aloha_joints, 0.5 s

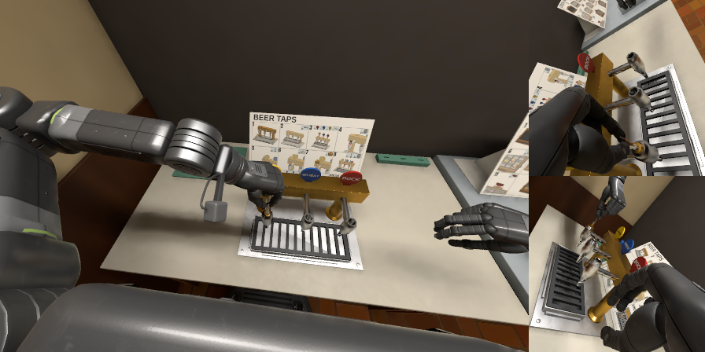R joints 105 114 -110 112 143 -71 -84, 251 -387 222, 14 38 -91, 31 86 40, 26, tips 15 26 124, 24 67 126, 7 68 126, -10 40 66, -21 39 60. L joints 97 45 -94 139 75 -51 31, 279 25 240, 0 -5 -100, -34 94 -4, 0, tips 15 -37 124, 16 -55 126, 6 -45 64, -10 -42 57, -22 -41 52. Torso joints 318. Base. Head 7 52. Camera 76 7 621, 60 7 -80, 12 -99 0
[1.700, 0.791, -1.635, 2.434, 1.312, -0.894, 0.539, 0.00, 0.015, -0.037, 0.124, 0.016, -0.055, 0.126, 0.006, -0.045, 0.064, -0.010, -0.042, 0.057, -0.022, -0.041, 0.052, 1.840, 1.991, -1.916, 1.954, 2.490, -1.244, -1.468, 0.27, 0.015, 0.026, 0.124, 0.024, 0.067, 0.126, 0.007, 0.068, 0.126, -0.010, 0.040, 0.066, -0.021, 0.039, 0.060, 0.318, 0.000, 0.000, 0.000, 0.119, 0.902]

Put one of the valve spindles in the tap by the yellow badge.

[1.674, 0.790, -1.650, 2.435, 1.269, -0.887, 0.546, 0.00, 0.017, -0.044, 0.122, 0.018, -0.047, 0.123, 0.006, -0.045, 0.064, -0.010, -0.041, 0.058, -0.021, -0.041, 0.052, 1.840, 1.991, -1.916, 1.954, 2.490, -1.244, -1.468, 0.27, 0.015, 0.025, 0.124, 0.024, 0.066, 0.126, 0.007, 0.068, 0.126, -0.010, 0.040, 0.066, -0.021, 0.039, 0.060, 0.318, 0.000, 0.000, 0.000, 0.116, 0.902]
